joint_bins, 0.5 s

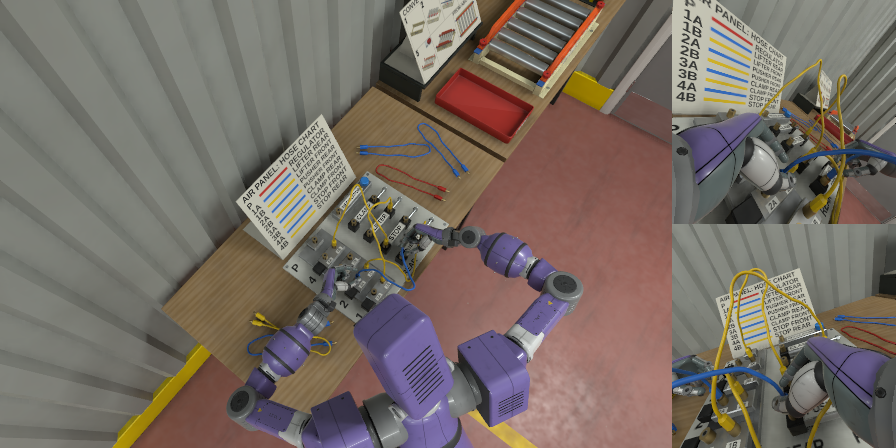R joints 90 75 -80 100 132 -29 2, 516 -219 933, -9 77 -63, 99 11 0, 8, tips 15 30 125, 16 62 126, 6 44 74, -10 41 66. L joints 72 45 -68 114 31 -23 103, 500 -37 931, -2 -91 -41, -100 3 0, 8, tips 15 -30 124, 15 -62 125, 6 -43 74, -10 -41 66. Torso joints 408. Base. Camera 49 190 2370, 40 -15 -90, -39 -92 -2

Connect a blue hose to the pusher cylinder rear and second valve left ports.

128 128 128 128 128 128 128 0 128 134 128 129 121 128 128 128 128 128 128 128 128 128 128 128 128 128 128 0 128 124 127 129 133 128 128 128 128 128 128 128 128 128 128 128
